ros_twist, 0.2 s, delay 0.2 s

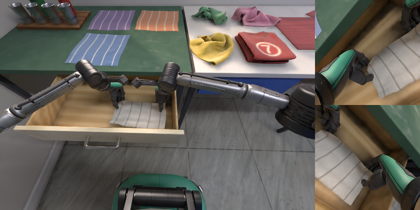R 492 8 667, -34 0 -94, 93 14 -34, 36, tips 15 21 124, 21 72 126, 4 72 125, -13 72 122, -27 74 110. L 501 201 666, -34 0 -94, -93 13 34, 35, tips 15 -22 124, 21 -72 126, 4 -72 125, -13 -72 122, -28 -73 109. Base. Camera 198 3 1151, 52 3 -85, 4 -100 -1

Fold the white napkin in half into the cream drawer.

right_twist: {linear: {x: 0.001, y: 0.000, z: -0.008}, angular: {x: 0.00, y: 0.00, z: 0.00}}
right_gripper: {position: 0.019}
right_thumb: {thumb_x: 0.001, thumb_y: 0.028, thumb_z: 0.000}
right_index: {index_x: -0.001, index_y: -0.025, index_z: 0.000}
right_middle: {middle_x: 0.000, middle_y: -0.050, middle_z: 0.000}
right_ring: {ring_x: 0.000, ring_y: -0.038, ring_z: 0.000}
right_little: {little_x: 0.000, little_y: -0.041, little_z: 0.004}
left_twist: {linear: {x: 0.001, y: 0.000, z: -0.008}, angular: {x: 0.00, y: 0.00, z: 0.00}}
left_gripper: {position: 0.016}
left_thumb: {thumb_x: 0.003, thumb_y: -0.047, thumb_z: -0.002}
left_index: {index_x: 0.000, index_y: 0.019, index_z: -0.002}
left_middle: {middle_x: 0.000, middle_y: 0.050, middle_z: 0.000}
left_ring: {ring_x: 0.000, ring_y: 0.038, ring_z: 0.000}
left_little: {little_x: 0.000, little_y: 0.037, little_z: 0.000}
cmd_vel: {linear: {x: 0.000, y: 0.000}, angular: {z: 0.00}}
